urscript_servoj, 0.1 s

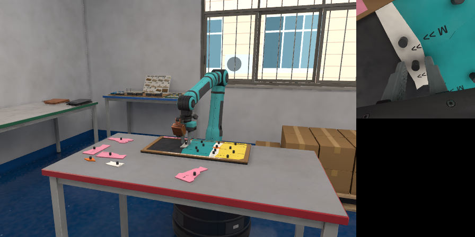R joints 10 -17 123 0 74 2, 468 -69 29, -1 0 -100, 20 98 0, 28. Base. Camera 1852 340 477, -93 -31 -21, -31 95 0
servoj([0.1690, -0.2892, 2.1427, 0.0021, 1.2933, 0.0320])
rq_move(189)
set_base([0.000, 0.000, 0.0000])

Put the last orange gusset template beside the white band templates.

servoj([0.1788, -0.2879, 2.1011, 0.0021, 1.3329, 0.0222])
